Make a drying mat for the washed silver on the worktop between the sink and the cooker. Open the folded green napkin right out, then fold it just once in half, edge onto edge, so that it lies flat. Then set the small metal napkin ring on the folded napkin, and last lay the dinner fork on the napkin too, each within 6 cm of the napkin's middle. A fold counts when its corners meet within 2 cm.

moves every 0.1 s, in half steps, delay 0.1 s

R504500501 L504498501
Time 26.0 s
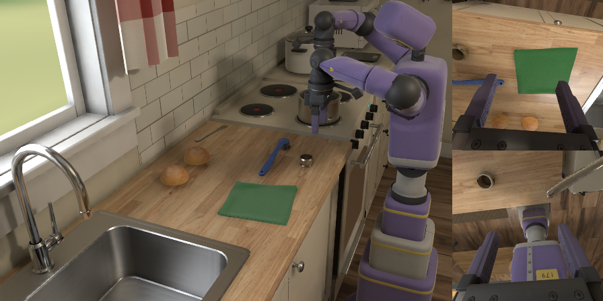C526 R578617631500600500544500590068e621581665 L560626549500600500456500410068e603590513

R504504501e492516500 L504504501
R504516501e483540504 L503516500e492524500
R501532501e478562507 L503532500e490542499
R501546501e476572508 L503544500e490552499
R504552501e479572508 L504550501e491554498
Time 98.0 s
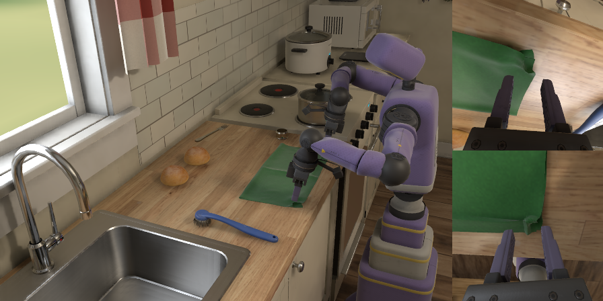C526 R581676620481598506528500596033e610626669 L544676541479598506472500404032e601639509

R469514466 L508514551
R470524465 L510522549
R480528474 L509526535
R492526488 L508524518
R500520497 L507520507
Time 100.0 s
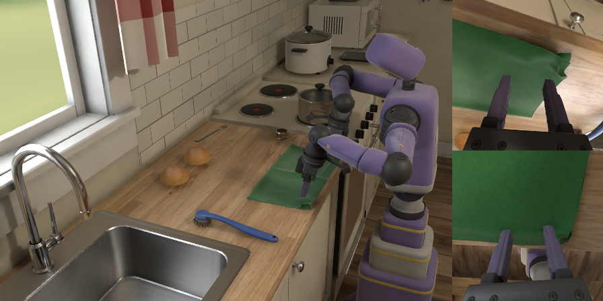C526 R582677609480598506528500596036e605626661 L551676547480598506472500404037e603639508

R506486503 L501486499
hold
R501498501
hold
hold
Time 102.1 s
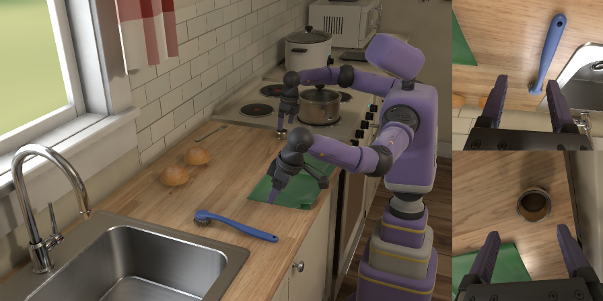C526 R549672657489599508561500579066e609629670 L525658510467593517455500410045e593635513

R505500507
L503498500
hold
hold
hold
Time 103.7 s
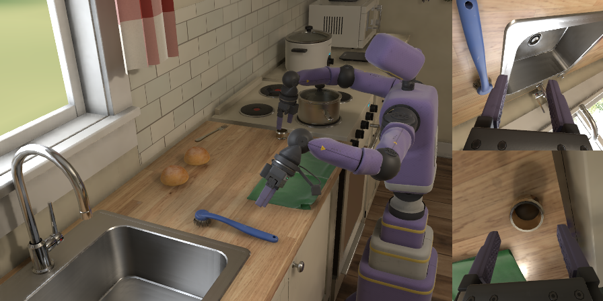C526 R549672659489599509562500578066e609629670 L514653493439567457478434428045e598637510

L495462466401532505500
L498464482391538496500
Re494502495 L495468506386544489500e525508490
L486470536386552486500
L475468564392564491500
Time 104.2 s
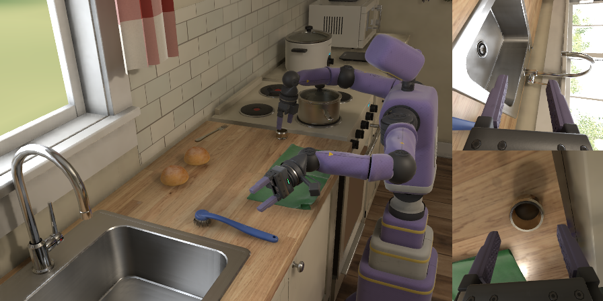C526 R549672659489599509562500578066e609629670 L511643489418513444468409525045e607638506

L467464575409570496500
L467464573429566498500
L475474561443560494500
L487490550448556489500
L499508540449550481500
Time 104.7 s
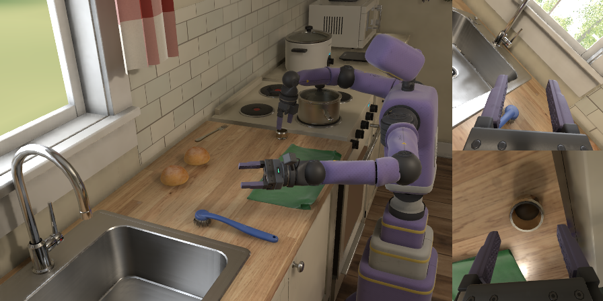C526 R549672659489599509562500578066e609629670 L503636507400495500502456590045e607638506

L510528525451542474500
L519544512453536468500
L527554500457532464500
L535558488463528461500
L540558480468522461500
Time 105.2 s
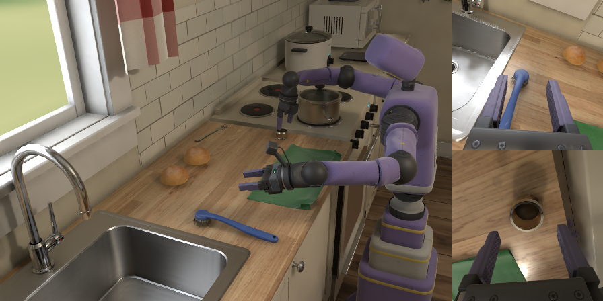C526 R549672659489599509562500578066e609629670 L506648511410531531530494595045e605637507

L544556475472516459500
L547550472477512460500
L545542474483510465500e485512502
L543534477487506470500
L537524482489504474500
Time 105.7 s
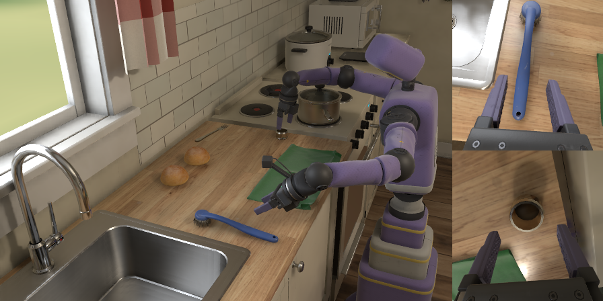C526 R549672659489599509562500578066e609629670 L518662503432566531543501591045e603637508

L530518487492504479500
L521510492496502486500
L513502498498500493500
hold
L504498501
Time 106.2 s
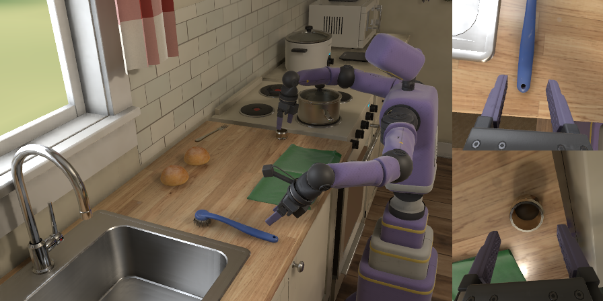C526 R549672659489599509562500578066e609629670 L523666500443577528544500590045e603636508

hold
hold
R500518503 L500518503
R499538504 L497540503500500500497
R500540503 L496550502
R501534501 L499552501
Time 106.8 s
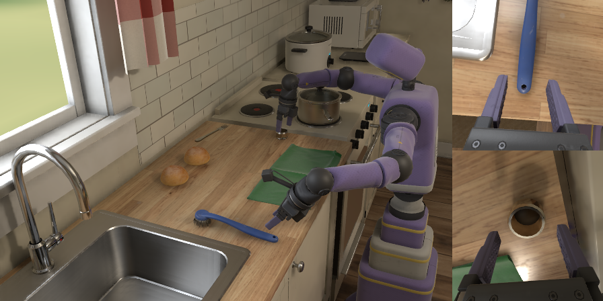C526 R548677659489599509562500578066e609632670 L522672500443577529544500590045e602637508

R503526500 L501546501
R504516501 L504534501
R504508501 L504522501
L503512503
L503506503
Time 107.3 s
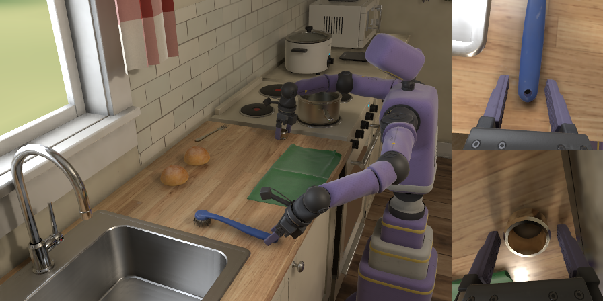C526 R548683659489599509562500578066e609635670 L522682500443577529544500590042e601638508

hold
hold
R504498498500500500460 L504500501500500500460
R504498498500500500460
R504498501500500500460
R504498501500500500460
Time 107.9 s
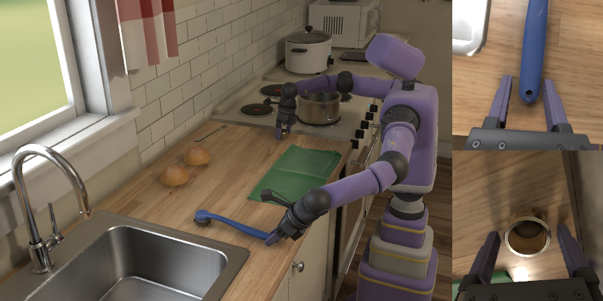C526 R548683659489599509562500578056e608635669 L521683500442576528544500590024e601638508

R504498501500500500460
R504498501500500500490
R504498501500500500490
R504500501500500500490
R504500498
hold
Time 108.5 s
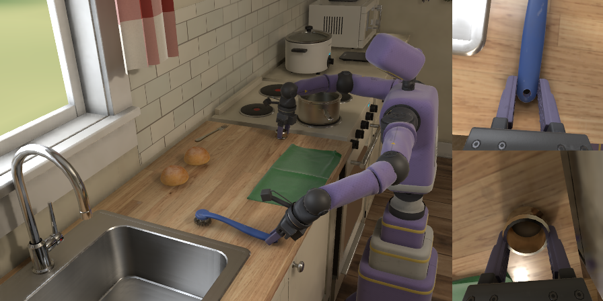C526 R548683659489599509562500578039e608635669 L522683500442576528544500590023e601638508

hold
R504498501
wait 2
R505478494
R506458481499498501500
R507458450500490500500
R507468420500484500500
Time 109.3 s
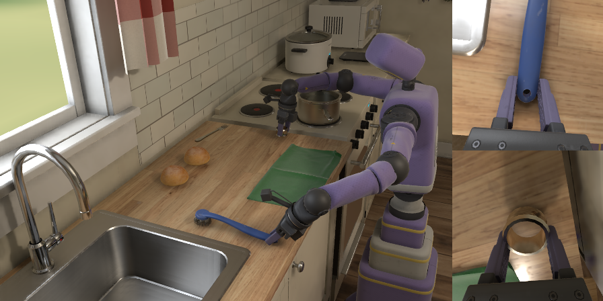C526 R549677656489599508561500579039e608631668 L522683500442576528544500590023e601638509

R509480403500478500500
R513490396500474500500
R516496393497474500500
R519498393497472500500
R520498394500472500500
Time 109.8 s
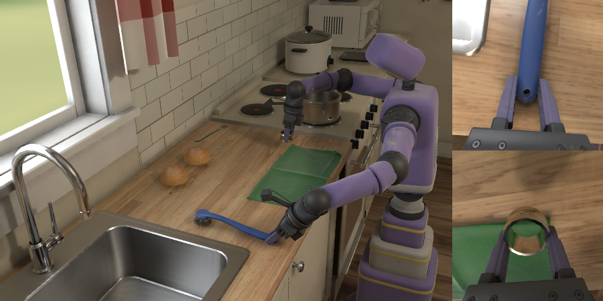C526 R550673631488599506544500590039e604629659 L522683500442576528544500590023e601638508

R523500394500472500500 L503496503
R527500395499474501500 L504480504
R532502399497478500500 L503458508
R535512410497482500500 L501440523501504501500
R533524425499486501500 L498434538501506501500
